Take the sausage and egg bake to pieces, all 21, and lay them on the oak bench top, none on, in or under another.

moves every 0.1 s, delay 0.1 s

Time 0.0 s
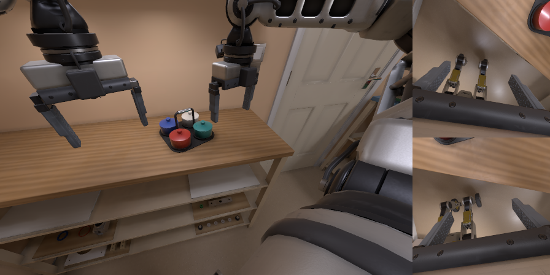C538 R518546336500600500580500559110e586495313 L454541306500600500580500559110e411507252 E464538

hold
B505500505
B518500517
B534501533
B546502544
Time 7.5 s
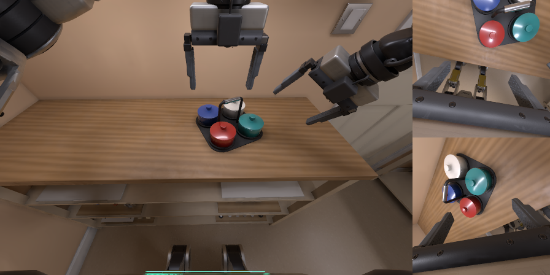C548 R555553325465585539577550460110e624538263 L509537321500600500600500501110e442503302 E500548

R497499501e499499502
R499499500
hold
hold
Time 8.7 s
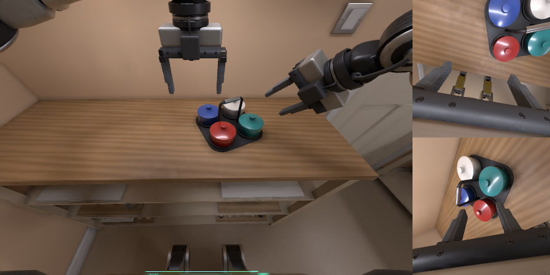C548 R546555332461577551565562456055e622542266 L491546330500600500600500501106e427504300 E500548

R480507516507511510500 L458522522
R480507517507511510500 L458523522
R480507517507511511500 L458524523
R481506516507511510500 L458522524
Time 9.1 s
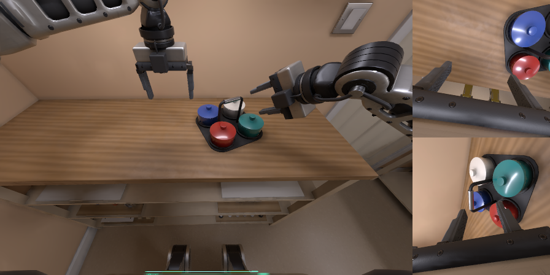C548 R537558339460564565546576454055e618549271 L473556340500600500600500501106e415511298 E500548

R482505514506510509500 L459521524
R485504512506509508500 L460521522
R488504511505507507500 L463520521
R491504508503505505500 L471515517
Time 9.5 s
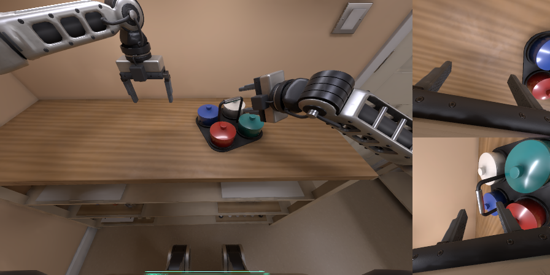C548 R529561345462552577527585456055e611558275 L454566350500600500600500501106e408517295 E500548

R494504505502504503500 L480510511
R497502502502503502500 L490505506
L497502502
hold
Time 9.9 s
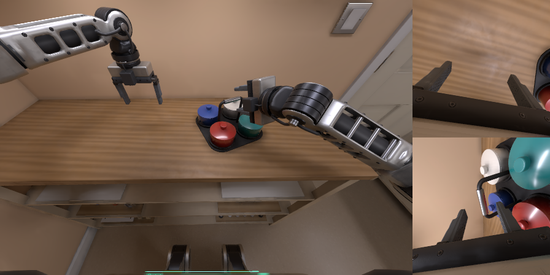C548 R526562348464547581520588457055e607562276 L445571355500600500600500501106e406520295 E500548

hold
R497506508500499500500
R492513517
R489517523
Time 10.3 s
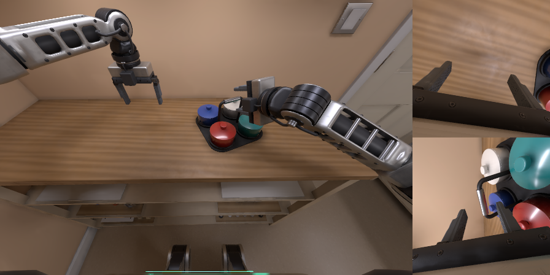C548 R525563349464546581519589458055e607563277 L445571355500600500600500501106e406520295 E500548

R488516525
R491513521
R494510514
R497505507
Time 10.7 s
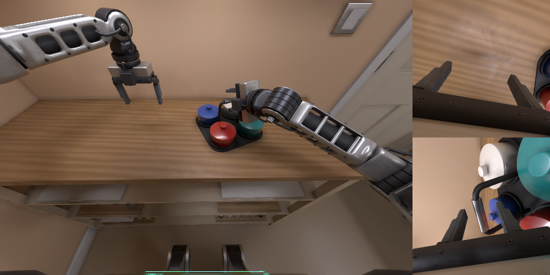C548 R521570359464546581519589458055e600566281 L445571355500600500600500501106e406520295 E500548

hold
hold
R500500500500500500460
R501500500500500500460
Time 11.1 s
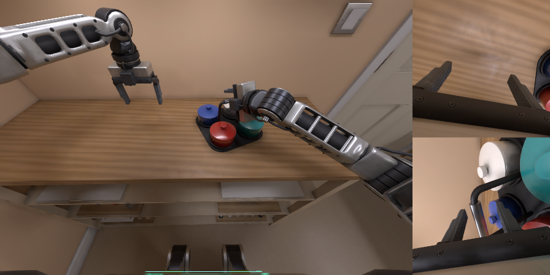C548 R520571361464546581519589458055e599567281 L445571355500600500600500501106e406520295 E500548

R500500500500500500462
hold
hold
hold
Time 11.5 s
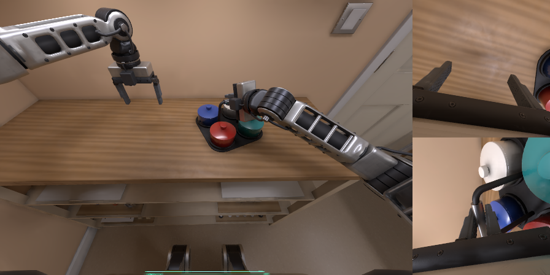C548 R520571361463546581519589458016e599567281 L445571355500600500600500501106e406520295 E500548

R499492499
R498484499
R495477499501501500500
R491472498502503501500
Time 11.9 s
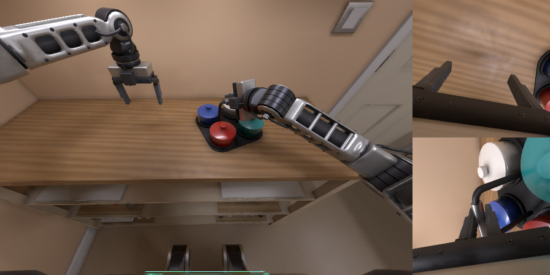C548 R519570360465549580520587456016e598566282 L445571355500600500600500501106e406520294 E500548

R487475496502507501500
R486479493502510501500e479496517
R485484494501512501500e486480522
R485486495501512500500e490457529
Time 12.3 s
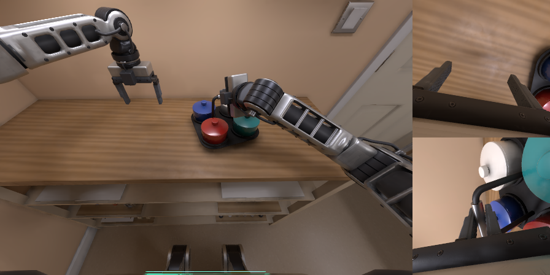C548 R515566360472548583515588455016e592566287 L445571355500600500600500501106e406520294 E500548

R486489495501512500500e489453528
R488489496502512500500e483463523
R490488497502512499500e478472519
R492495500502511499500e478481514
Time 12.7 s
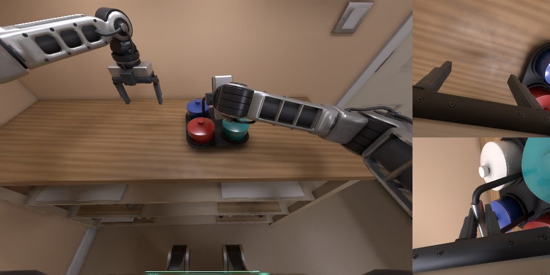C548 R508566358488548587506588452016e585551298 L445571355500600500600500501106e406520294 E500548

R492494498502508500500e481486510
R492496496501504500500e486489507
R493497497e493492504
R497502499e497494502 L500498498
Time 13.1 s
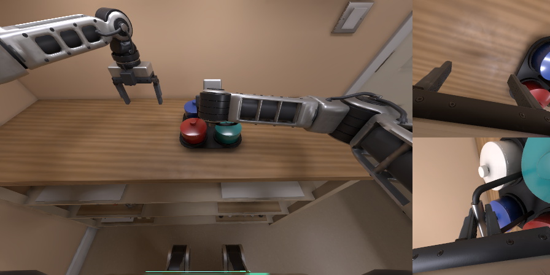C548 R504568358499548588501588452016e576545303 L445571355500600500600500501106e406520294 E500548

R500501499e499492502
R501499499e499491502
R500499499e499491502
R500505501500500500534e497492502
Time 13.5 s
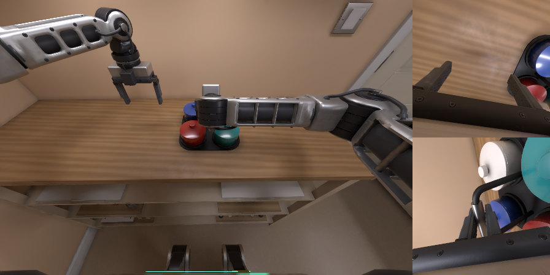C548 R503571358499547588501588453016e576543304 L445571355500600500600500501106e406520294 E500548

hold
hold
R501505500499501499500
hold
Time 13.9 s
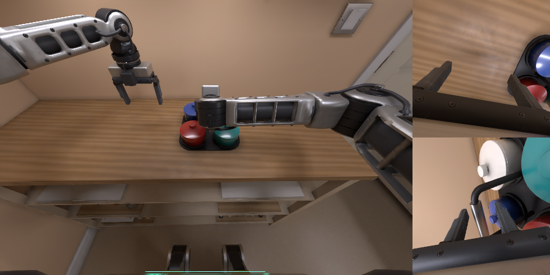C548 R503571359499546589500589454050e575541304 L445571355500600500600500501106e406520295 E500548

hold
hold
hold
hold
R501494489e502491501 L504500501
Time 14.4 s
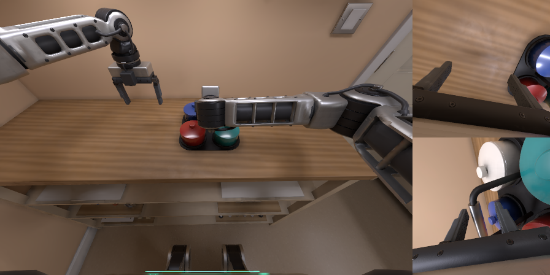C548 R503572359500547589500589453050e575541304 L445571355500600500600500501106e406520295 E500548

R501487478e504481502 L509501501
R504483469500499500500e504469502 L514501502
R509483467498497498500 L518501503
R517492477492489492500 L520502504
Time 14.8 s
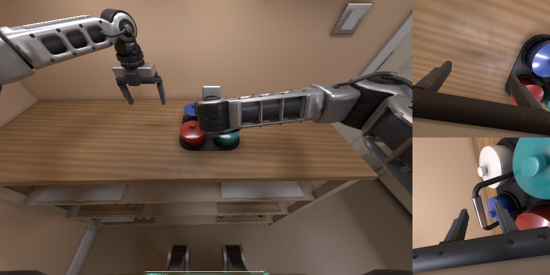C548 R504567350499546589501589454050e576534305 L448572356500600500600500501106e408520296 E500548

R525501488487480487540e543468482 L522502505
R531505494485476486540e550468474 L524502506
R534507496484475485540e549480469 L525501506
R535509496484475485521e543487468 L525502507
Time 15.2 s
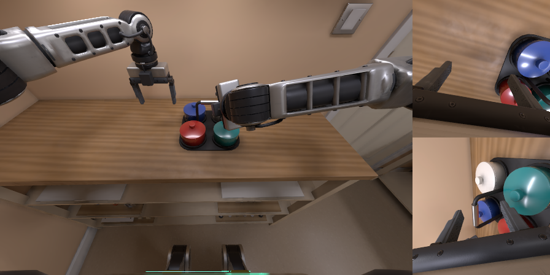C548 R514566343487561578528578444085e593522298 L458573358500600500600500501106e416521300 E500548

R534508496485475486500e534488470 L525502507
R529506496485475486500 L526501506
R522506496485475485500 L526501506
R513505495485475485500 L526501507
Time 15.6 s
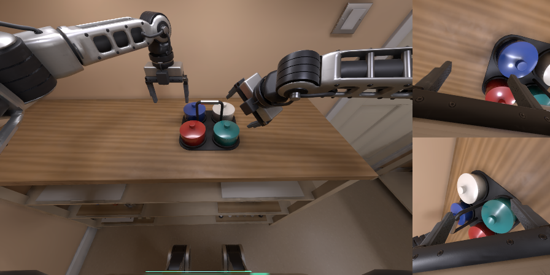C548 R529569341477581554564555446106e608516286 L469573361500600500600500501106e426521304 E500548

R504504494485475485500 L526502507
R491504493485475485500 L524502506
R480504493485475485500 L521502506
R474505494486476485500 L518501505
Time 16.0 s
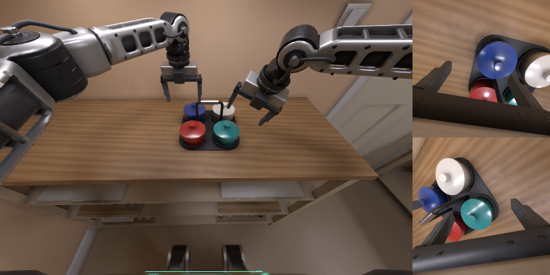C548 R530571339482595526591527467106e603513289 L480574364500600500600500501106e438522306 E500548

R474507495487478487500 L515501504
R479509496489483490500 L511501503
R485510497493488493500 L508501502
R492506498497494496500 L504500501
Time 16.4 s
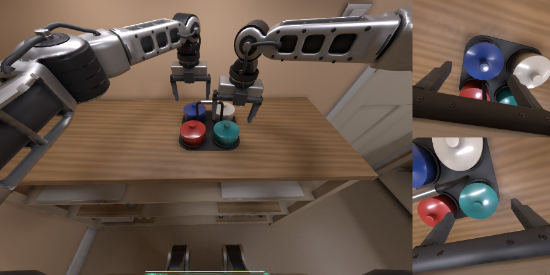C548 R520574337496600503600504496106e585512300 L487575366500600500600500501106e447522306 E500548

hold
R501500500500500500500
hold
R500502500 L500501500
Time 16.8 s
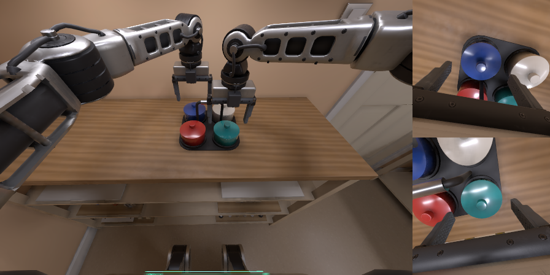C548 R518576336500600500600500501106e581513302 L488575366500600500600500501106e448523306 E500548

R500509501 L501511500
R500518501 L501521499
R501525501 L500526500
R501527500 L499526501
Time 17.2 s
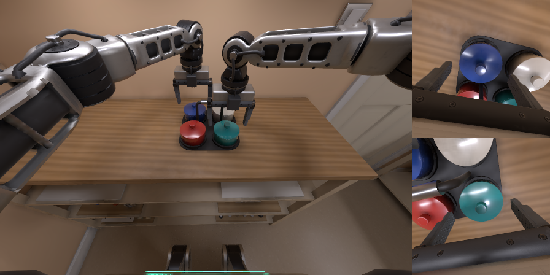C548 R518580336500600500600500501106e581515302 L489579366500600500600500501106e448525307 E500548

R501521500 L500521501
R501514501 L500514500
R500507501 L500508499
R500503500 L500504499
